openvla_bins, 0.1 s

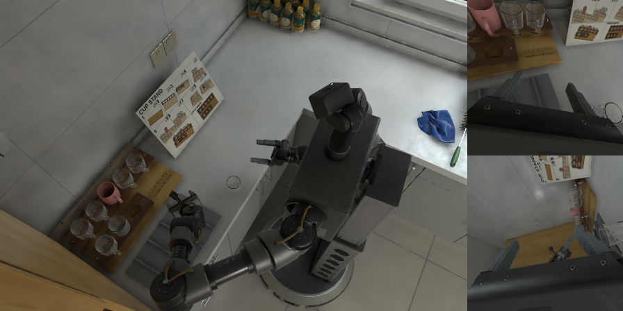R 94 -17 1464, -99 -11 -11, -15 60 79, 110. L -212 175 1412, -37 -19 91, 84 -49 24, 88. Base. Camera 1468, -5 -49 -87

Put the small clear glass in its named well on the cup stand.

128 128 128 128 128 128 255 139 125 130 129 135 140 204 128 128 128
